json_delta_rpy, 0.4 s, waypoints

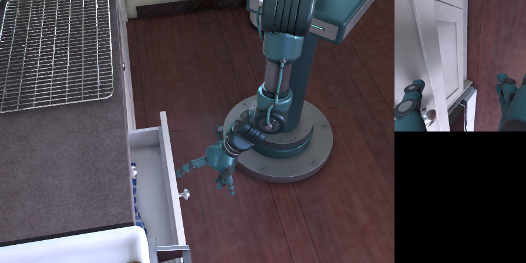R 610 35 -3, 41 -41 -82, -58 58 -58, 125, tips 0 -72 145, 35 103 129, 12 71 147, -12 71 147, -35 103 129. Camera 1186 483 1102, -50 -39 -77, -59 81 -3

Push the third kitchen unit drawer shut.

{"arm": {"position": {"x": 57.8, "y": -60.6, "z": -0.4}, "rotation": {"roll": 0.3, "pitch": -0.1, "yaw": -0.2}, "grip": 1.00, "thumb": {"thumb_x": 0.0, "thumb_y": -5.2, "thumb_z": -2.1}, "index": {"index_x": 0.0, "index_y": 0.1, "index_z": 0.3}, "middle": {"middle_x": 0.0, "middle_y": -0.1, "middle_z": 0.1}, "ring": {"ring_x": 0.0, "ring_y": -0.2, "ring_z": 0.1}, "little": {"little_x": 0.0, "little_y": 0.2, "little_z": -0.1}}}
